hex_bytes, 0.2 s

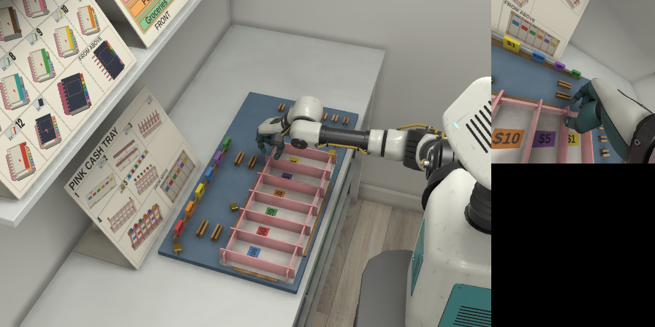R 45 1168 1237, -1 100 2, -78 -2 62, 17, tips 15 24 124, 15 69 125, 6 43 74, -10 40 66, -21 39 60. Base. Camera 1261, -2 70 71, 100 2 0

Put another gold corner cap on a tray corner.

9C47DD7F67FE7F99C3D35800800800800800800800800800800800800800800800800800800
